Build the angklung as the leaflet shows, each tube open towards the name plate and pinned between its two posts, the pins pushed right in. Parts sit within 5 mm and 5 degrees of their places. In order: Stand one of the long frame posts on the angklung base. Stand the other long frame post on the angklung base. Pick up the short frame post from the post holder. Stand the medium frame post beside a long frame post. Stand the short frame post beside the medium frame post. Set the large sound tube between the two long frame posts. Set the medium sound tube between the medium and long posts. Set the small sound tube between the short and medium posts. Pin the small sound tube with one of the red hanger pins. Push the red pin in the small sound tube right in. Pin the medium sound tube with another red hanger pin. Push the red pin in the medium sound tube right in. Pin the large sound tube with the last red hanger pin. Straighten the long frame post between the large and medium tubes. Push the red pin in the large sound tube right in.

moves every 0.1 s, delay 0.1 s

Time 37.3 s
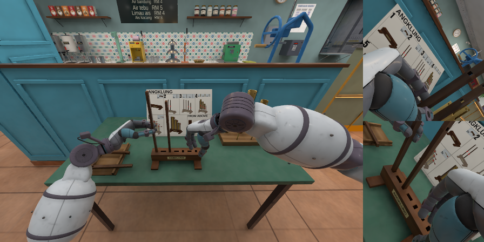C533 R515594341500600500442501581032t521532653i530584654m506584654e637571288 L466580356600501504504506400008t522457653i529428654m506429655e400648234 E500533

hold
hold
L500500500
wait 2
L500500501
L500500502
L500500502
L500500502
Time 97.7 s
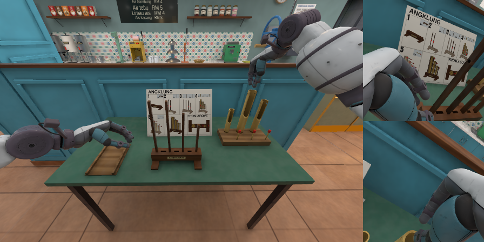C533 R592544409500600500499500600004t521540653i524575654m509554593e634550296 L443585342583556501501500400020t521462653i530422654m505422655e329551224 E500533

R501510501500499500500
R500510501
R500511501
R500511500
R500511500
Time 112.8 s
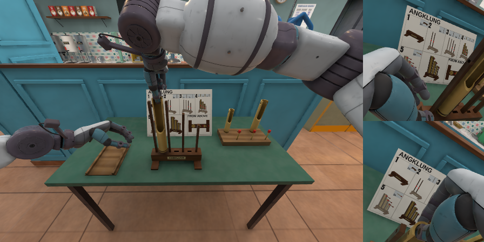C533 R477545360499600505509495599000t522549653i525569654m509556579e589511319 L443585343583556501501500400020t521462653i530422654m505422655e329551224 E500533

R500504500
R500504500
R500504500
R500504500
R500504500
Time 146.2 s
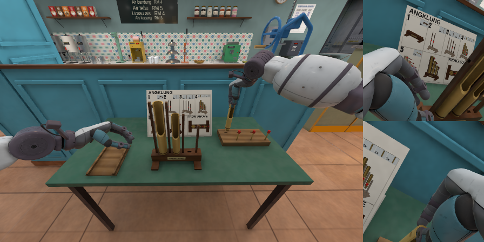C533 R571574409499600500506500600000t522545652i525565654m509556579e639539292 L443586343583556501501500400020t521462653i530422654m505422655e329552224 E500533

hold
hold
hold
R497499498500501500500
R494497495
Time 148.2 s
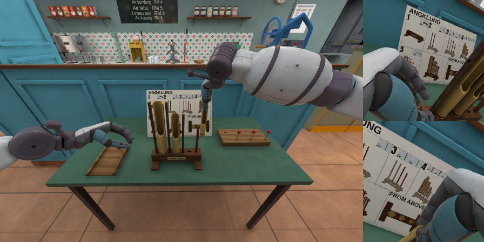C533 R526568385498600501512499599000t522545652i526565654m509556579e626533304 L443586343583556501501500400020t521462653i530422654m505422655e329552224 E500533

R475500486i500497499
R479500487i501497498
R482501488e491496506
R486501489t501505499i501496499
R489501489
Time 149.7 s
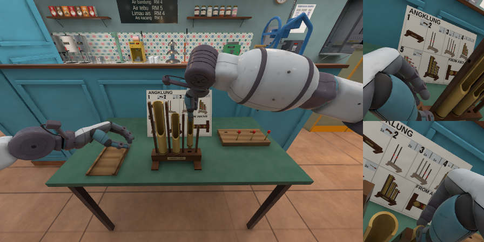C533 R510569366498600501512499599000t522545653i526565654m509556580e619533309 L443586343583556501501500400020t521462653i530422654m505422655e329552224 E500533

R500501491
R500500493
R500501495
R500501497
hold
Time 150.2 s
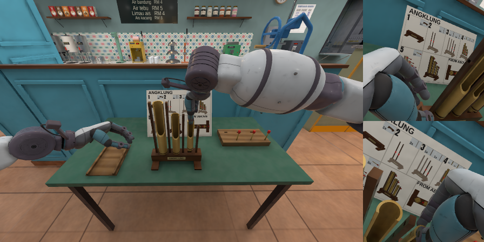C533 R510570361498600501512499599000t522545653i526565654m509556580e620533308 L443586343583556501501500400020t521462653i530422654m505422655e329552224 E500533

hold
hold
R500500500
R500501500
hold
R499501500501500501500
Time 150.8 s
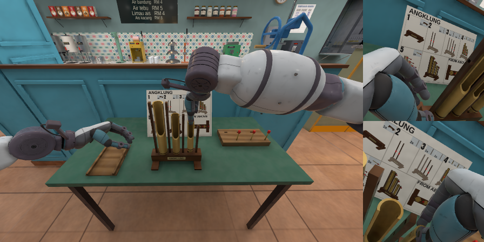C533 R510570361498600501512499599000t522545653i526565654m509556580e620533308 L443586343583556501501500400020t521462653i530422654m505422655e329552224 E500533

R499501501
hold
R500501501
hold
R500501500
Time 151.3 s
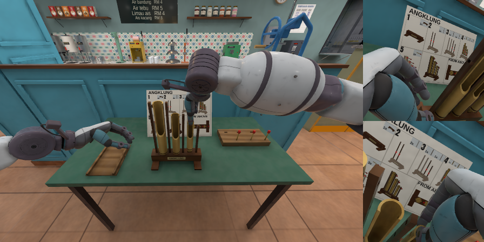C533 R509571361497600502512498599000t522545653i526565654m509556580e620534308 L443586343583556501501500400020t521462653i530422654m505422655e329552224 E500533

hold
hold
hold
hold
hold
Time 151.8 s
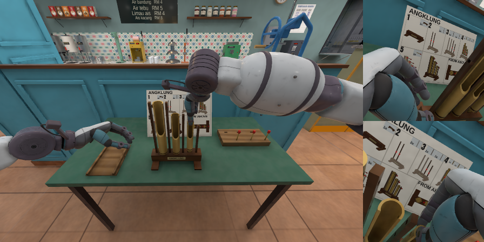C533 R509571361497600502512498599000t522545653i526565654m509556580e620534308 L443586343583556501501500400020t521462653i530422654m505422655e329552224 E500533

R500500501
R500501501
R499501501
hold
R500501500
hold
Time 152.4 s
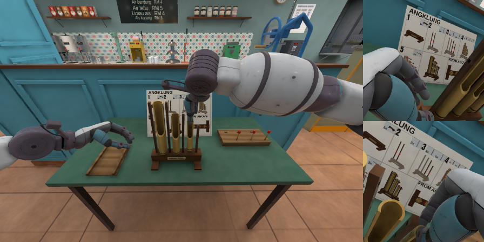C533 R509571362497600502512498599000t522545653i526565654m509556580e620534308 L443586343583556501501500400020t521462653i530422654m505422655e329552224 E500533

hold
R500501500
hold
R499501499
R499501499
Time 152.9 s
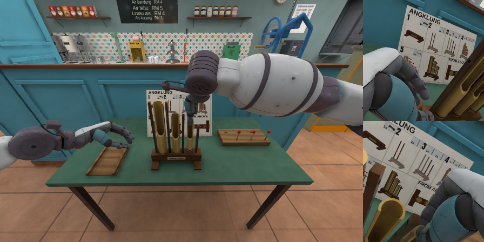C533 R509572362497600502512498599000t522545653i526565654m509556580e620534308 L443586343583556501501500400020t521462653i530422654m505422655e329552224 E500533

hold
R500502500
R501502500
R501503501
R501503501
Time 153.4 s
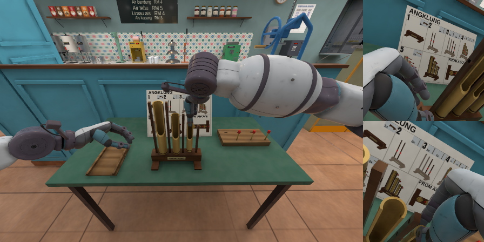C533 R509572361497600502512498599000t522545653i526565654m509556580e620535308 L443586343583556501501500400020t521462653i530422654m505422655e329552224 E500533

R501504500
R501504500
R501504499
R501503499
R501503499
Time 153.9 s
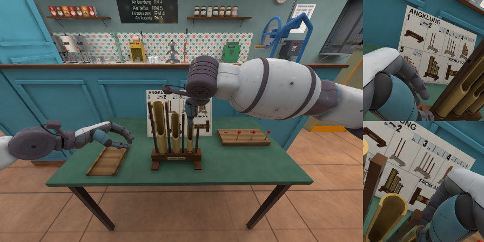C533 R510575361497600502512498599000t522545653i526565654m509556580e620536308 L443586343583556501501500400020t521462653i530422654m505422655e329552224 E500533

R501502499
R500502499
R500502500
hold
hold
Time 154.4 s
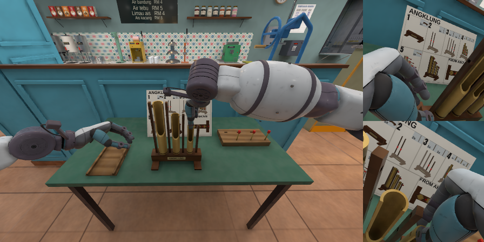C533 R510576361497600502512498599000t522545653i526565654m509556580e621537307 L443586343583556501501500400020t521462653i530422654m505422655e329552224 E500533

hold
R499500501t501502499i500498499
Rt500501500i500499500
R499500501t500499500i500501500
R500499501i500501500
R500499501t500499500i500502500
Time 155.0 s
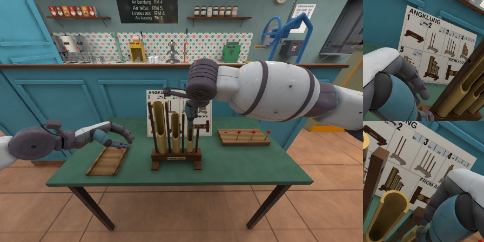C533 R510576362497600502512498599000t522544653i525565655m509556580e620537308 L443586343583556501501500400020t521462653i530422654m505422655e329552224 E500533

Rt500499500
Rt500496500i499504500
Rt501495500i500503500
hold
Ri500501500
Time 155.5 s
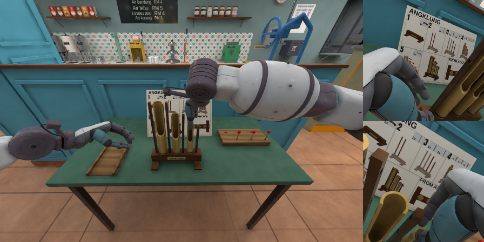C533 R510576362497600502512498599003t522539653i525569654m509556580e620537308 L443586343583556501501500400020t521462653i530422654m505422655e329552224 E500533

hold
Rt500500499
R500499500
hold
R499498500t499501500
R499497500
R500497501t499502500
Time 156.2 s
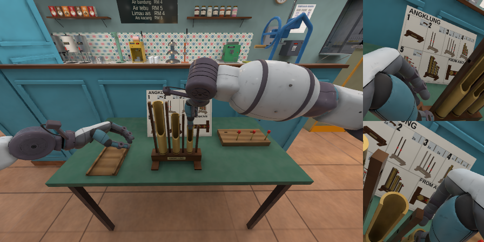C533 R509575362497600502512498599005t522538652i525570654m509556580e620537308 L443586343583556501501500400020t521462653i530422654m505422655e329552224 E500533

R501497501e501494499
R501496500
R501494500
R500495500
R500496500t500501501
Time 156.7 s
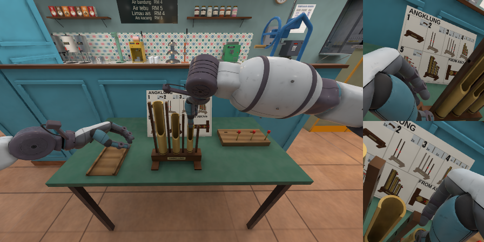C533 R510573362497600502512498599003t521539652i525570654m509556580e620535308 L443586343583556501501500400020t521462653i530422654m505422655e329552224 E500533

Rt501501501
R500499500
Rt501501500
hold
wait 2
Rt500500499
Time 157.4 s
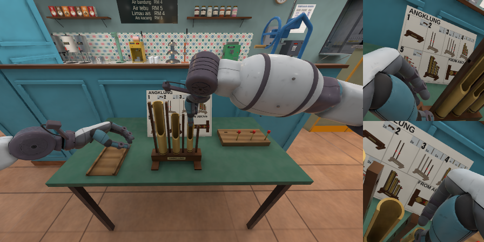C533 R510572362497600502512498599002t522540653i525570654m509556580e620534308 L443586343583556501501500400020t521462653i530422654m505422655e329552224 E500533

R500502499
R500504499
R500505500
R500504500
R501505500
R501505500
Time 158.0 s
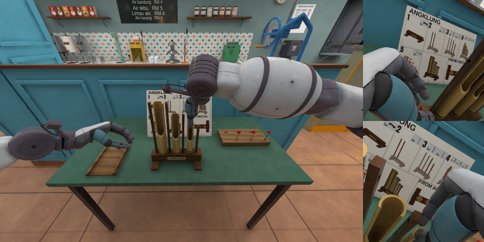C533 R510574362497600502512498599003t522540652i525570654m509556580e620535308 L443586343583556501501500400020t521462653i530422654m505422655e329552224 E500533

R500504500t499500500
R500502500499500501500
R500501501497500501500
R500501501496500500500t500499501
R500502501494499500500
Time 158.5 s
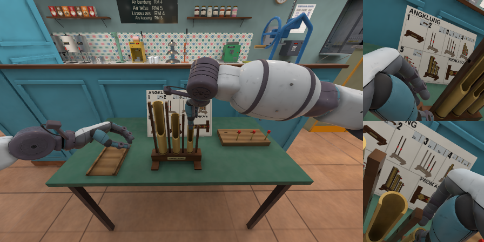C533 R510576362496600500512501599003t521540652i525570654m509556580e621537307 L443586343583556501501500400020t521462653i530422654m505422655e329552224 E500533

R500502501492499501500
R500502502491500501500
R500501502491500501500
R500502502491500501500t500501500i499504500m500499505
R500502502491500501500m500500507e497497502
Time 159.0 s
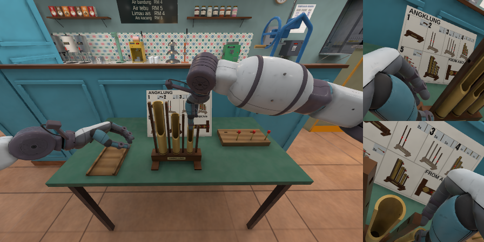C533 R510577362495599486511515598004t521539653i525570654m509556580e619537309 L443586343583556501501500400020t521462653i530422654m505422655e329552224 E500533

R500502502492500501500t500502500i499504501m500498509
R500500501494499501500m500501505
R500500500495500501500i500501500m500500503
R501499500m500500504
R501499501499500500500
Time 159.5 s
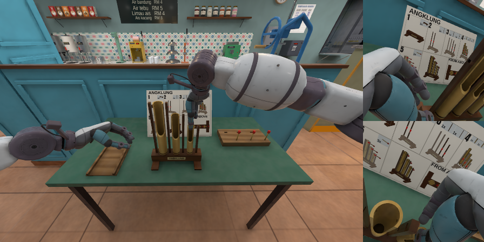C533 R510577362494596472510528595004t521541653i524574655m509555589e617537310 L443586343583556501501500400020t521462653i530422654m505422655e329552224 E500533

hold
hold
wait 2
R499498500
R499497500
R500495500
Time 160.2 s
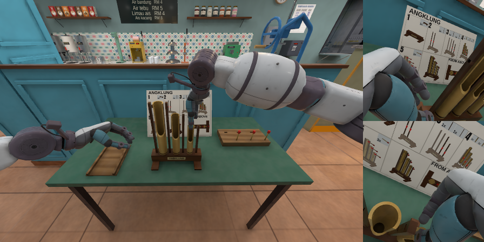C533 R510577362494596471510529595003t521541653i524574655m509554592e617537310 L443586343583556501501500400020t521462653i530422654m505422655e329552224 E500533

R500493500
R500492500
R500491500
R500491500
R502490500
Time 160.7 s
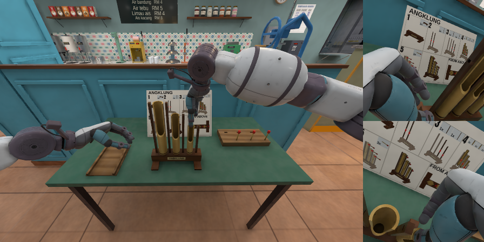C533 R510573362493596472510529595003t521541653i524574655m509554592e616535310 L443586343583556501501500400020t521462653i530422654m505422655e329552224 E500533

R506489501501499500500
R511488503503499499500
R514489505505498499500
R518491505508497499500
R521494505509496499500
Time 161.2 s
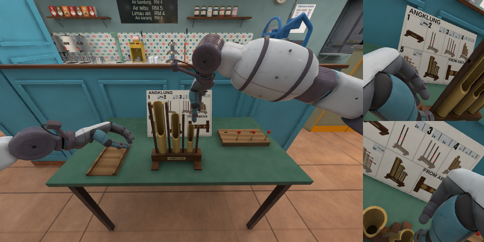C533 R514567364495597476508525597003t521541653i524574655m509554592e619533308 L443586343583556501501500400020t521462653i530422654m505422655e329552224 E500533

R521495505509497499500e520497485
R518496505508497499500
R512497503505498499500
R507499501503499499500
R503500500
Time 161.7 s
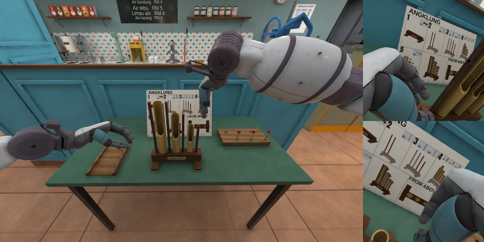C533 R524564367498599490503510599003t521541653i524575655m509554592e628532301 L443586343583556501501500400020t521462653i530422654m505422655e329552224 E500533

hold
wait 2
Rt500499500i500503501m499500501
Rt499487502i500517503m499501514
Rt499469503i502536503m498515539
Rt500455500i506540500m499550557
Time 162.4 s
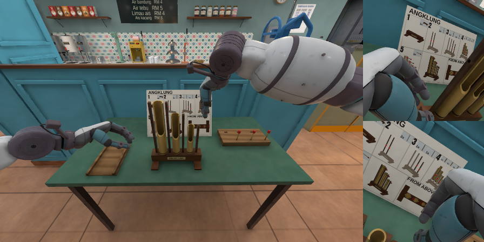C533 R525564367498600491503509600008t521539654i524579656m508554596e629532301 L443586343583556501501500400020t521462653i530422654m505422655e329552224 E500533

Rt501462498i508533497m501566547
Rt501472495i508523495m502555522
Ri505513497m502529503
Rm501515499
hold
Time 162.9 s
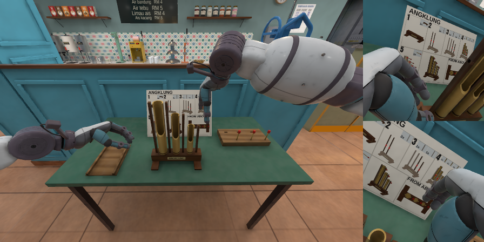C533 R525564367498600491503509600116t521488652i533628654m509621654e629532301 L443586343583556501501500400020t521462653i530422654m505422655e329552224 E500533

Rt500507501i500495501m500497500
R502501501t500511502i500492501m500490500
R505503502t500513501i500489500m500487500
R510505504501499500500t500512500i500490500m500489500
R516507505t500511500i500490500m500489500
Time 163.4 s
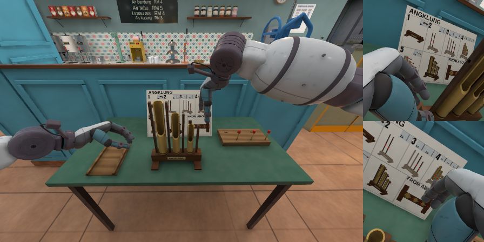C533 R526565367498600491503509600104t522496653i534621655m509619654e630533300 L443586343583556501501500400020t521462653i530422654m505422655e329552224 E500533

R521510507501500500500t500511500i500490500m500489500
R525513508502500500500t500511500i500489500m500489500
R527513509t500512500i500489500m500489500e517507484
R527512509501499500500t500511500i500489500m500489500e516505484
R526512508502499500500t500510500i500489500m500489500e515505484
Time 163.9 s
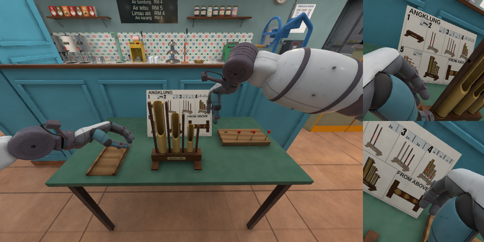C533 R537570371498600493502507600070t522513653i534605654m509602654e637537294 L443586343583556501501500400020t521462653i530422654m505422655e329552224 E500533

R526513506t500509500i500489500m500489500e514506484
R527512507502500500500t500509500i500489500m500490500e515507483
R527512508t500508500i500495500m500495500e514507484
R527513509501500499500t500502500i500495500m500497500e513507485
R526512510502499499500t500502500i500497500e511505486
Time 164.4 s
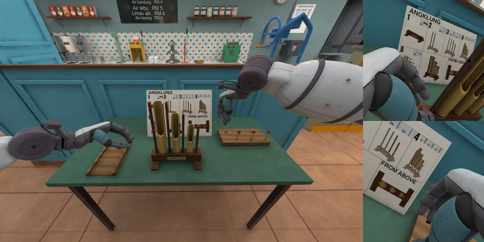C533 R552577376499600496501504600040t522527653i534589655m509587654e646540285 L443586343583556501501500400020t521462653i530422654m505422655e329552224 E500533

R526512509t500499500i500499500
R527511509502500500500t500505499i500498499m500497499
R526511509t500502500i500499500m500499500
R525512508501499500500t500503500
R521512507501499500500t500506499i499497500m500498500
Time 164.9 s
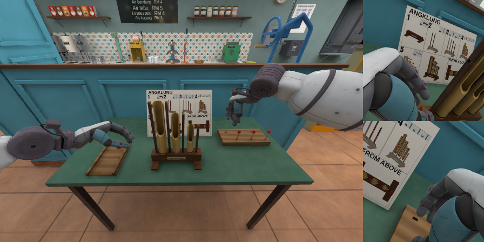C533 R566583381500600499500501600034t522531653i534585654m509584654e651543278 L443586343583556501501500400020t521462653i530422654m505422655e329552224 E500533

R516511505t500499500i500501500m500501500
R512511503t500499500i500501500
R510511503e503501495
R509511503e503500495
R509511502i500499500
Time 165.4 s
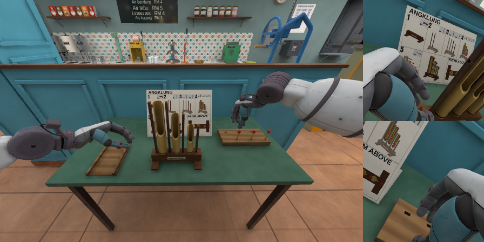C533 R575590384500600499499501600034t522532653i534586654m509585654e654545273 L443586343583556501501500400020t521462653i530422654m505422655e329552224 E500533

R510512502
R511511503
R508510504
R505508503
R503506501
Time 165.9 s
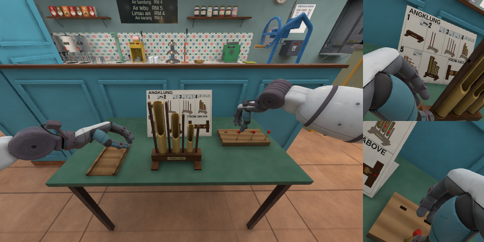C533 R580596386500600499499501600033t522531653i533585654m509585654e655547271 L443586343583556501501500400020t521462653i530422654m505422655e329552224 E500533

R502503500
R501502500
hold
hold
hold
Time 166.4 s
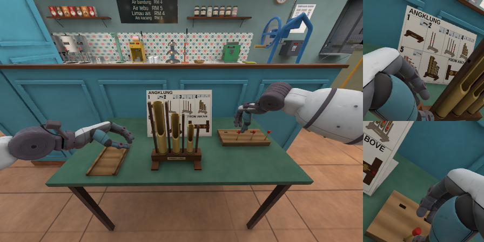C533 R581598386500600499499501600033t522531653i533585654m509585654e655548271 L443586343583556501501500400020t521462653i530422654m505422655e329552224 E500533

Rt500502500i500498500m500498500
R500501500t500503500i500496500m500496500
R501502500t500503500
R501504500t500499500i500501500m500501500
R500505499i500501500m500501500
R500506499t500502500i500499500m500498500
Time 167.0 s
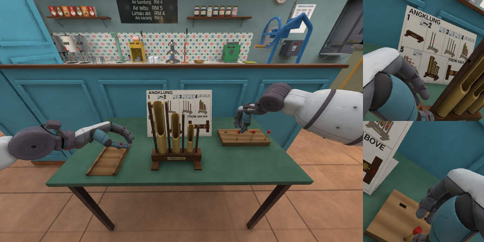C533 R581599386500600499499501600029t522533653i533582654m509583654e655548271 L443586343583556501501500400020t521462653i530422654m505422655e329552224 E500533

R500506499m500497500
R501505499t500509498i500495499m500496499
R501505500t499499500i500499500m500500501
R500506500t500499500m500500501
R499506500t500495502i500502501m500501501
